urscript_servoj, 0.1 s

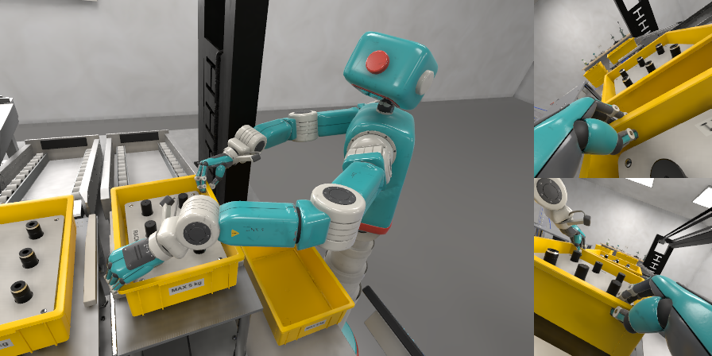R joints 83 -21 -78 54 62 -25 44, 356 288 285, -11 68 -72, 71 56 42, 0, tips 8 26 81, 13 35 83, 3 34 82, -9 33 81, -15 36 73. L joints -19 96 22 62 85 -39 41, 361 533 282, 39 -6 -92, -55 -81 -18, 0, tips 9 -24 82, 14 -35 82, 1 -33 82, -8 -35 80, -18 -47 72. Torso joints 322. Camera 83 763 700, 24 -79 -56, -92 -36 12
servoj([1.4502, -0.3722, -1.3658, 0.9360, 1.0824, -0.4283, 0.7710]) # right
rq_move(255) # right
set_thumb([0.008, 0.026, 0.081]) # right
set_index([0.013, 0.035, 0.083]) # right
set_middle([0.003, 0.034, 0.082]) # right
set_ring([-0.009, 0.033, 0.081]) # right
set_little([-0.015, 0.036, 0.073]) # right
servoj([-0.3320, 1.6730, 0.3856, 1.0852, 1.4764, -0.6819, 0.7182]) # left
rq_move(254) # left
set_thumb([0.009, -0.024, 0.082]) # left
set_index([0.014, -0.035, 0.082]) # left
set_middle([0.001, -0.033, 0.082]) # left
set_ring([-0.008, -0.035, 0.080]) # left
set_little([-0.018, -0.047, 0.072]) # left
set_torso([0.322])

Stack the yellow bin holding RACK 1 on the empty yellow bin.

servoj([1.3701, -0.3847, -1.2478, 0.9376, 1.0261, -0.4901, 0.6975]) # right
rq_move(253) # right
set_thumb([0.017, 0.059, 0.056]) # right
set_index([0.012, 0.015, 0.071]) # right
set_middle([0.003, 0.024, 0.076]) # right
set_ring([-0.007, 0.026, 0.078]) # right
set_little([-0.019, 0.033, 0.072]) # right
servoj([-0.3554, 1.6993, 0.3611, 1.0644, 1.5130, -0.6529, 0.7196]) # left
rq_move(255) # left
set_thumb([0.017, -0.059, 0.056]) # left
set_index([0.012, -0.017, 0.072]) # left
set_middle([0.003, -0.026, 0.077]) # left
set_ring([-0.007, -0.030, 0.078]) # left
set_little([-0.018, -0.046, 0.072]) # left
set_torso([0.350])
